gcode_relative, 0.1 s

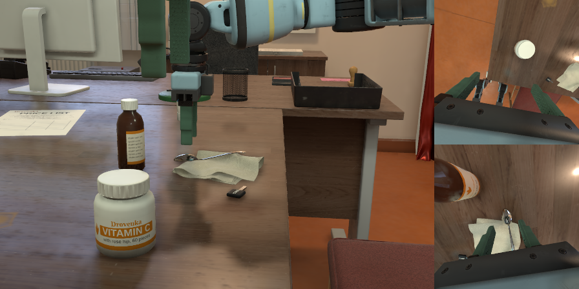R 533 -487 53, 0 0 -100, 3 -100 0, 50. L 482 -73 236, 0 0 -100, 0 -100 0, 110. Camera 378 409 283, 11 -96 -26, -99 -11 1

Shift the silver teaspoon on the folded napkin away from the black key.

T1 G91 G1 X1.8 Y-1.2 Z-4.9 A0.0 B0.0 C-1.8 S50.0
T2 G91 G1 X-0.1 Y-0.1 Z0.0
